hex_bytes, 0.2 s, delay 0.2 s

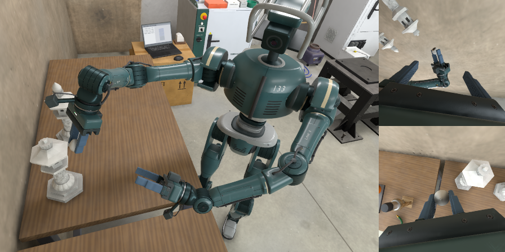R -277 553 473, -33 90 -28, -65 0 76, 33. L -87 610 417, -92 -36 14, 15 -67 -73, 110. Base. Camera 1770, 7 69 72, 100 -10 0

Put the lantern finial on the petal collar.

89EA208F97AA7F38B8FFF800800800800800800000800800800
